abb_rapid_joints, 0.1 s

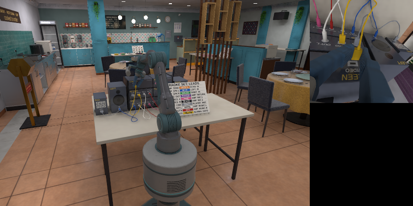R joints -7 26 77 17 64 -5, 666 146 1057, 20 29 -94, -14 95 26, 18. Torso joints 65. Base. Camera -956 281 1511, 92 -18 -36, -19 -98 -1
MoveAbsJ [-7.3,26.0,77.1,16.9,63.7,-5.1], vmax, fine, tool0;
g_MoveTo 18.2;
Set_torso [64.7];
Set_base [0.0,0.0,0.0];

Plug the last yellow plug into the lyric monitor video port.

MoveAbsJ [-7.3,26.2,76.8,16.8,63.5,-5.0], vmax, fine, tool0;
g_MoveTo 0.0;
Set_base [0.2,0.0,0.0];
